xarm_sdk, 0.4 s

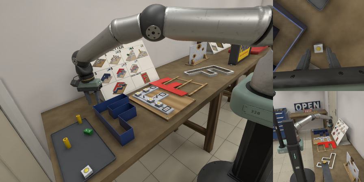R 444 -592 818, 0 0 -100, 68 -74 0, 38. Camera 608 34 1148, -51 -73 -44, -78 62 -12
arm.set_servo_cartesian([444.2, -592.3, 818.4, 179.9, -0.1, 42.5])
arm.set_gripper_position(293)

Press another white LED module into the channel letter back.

arm.set_servo_cartesian([445.4, -592.0, 800.9, 179.9, -0.1, 42.5])
